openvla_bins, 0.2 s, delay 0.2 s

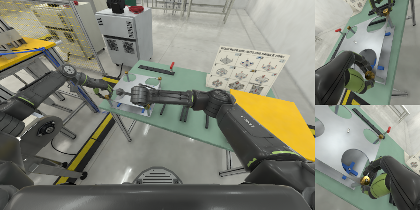R -58 4 615, -2 62 78, 26 -75 60, 22, tips 13 28 124, 24 66 125, 6 64 125, -9 40 61, -21 39 54. L -321 -55 660, 0 61 79, -91 33 -25, 21, tips 16 -29 124, 24 -66 125, 6 -66 125, -10 -40 60, -22 -40 54. Base. Head 0 52. Camera 592, 0 -62 -79

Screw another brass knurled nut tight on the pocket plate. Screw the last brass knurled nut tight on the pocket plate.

128 128 128 128 128 128 69 128 128 128 128 128 128 128 128 129 127 128 129 128 128 130 128 128 128 128 128 128 62 128 128 128 128 129 128 128 128 128 128 128 128 128 128 128 128 128 128 128 128
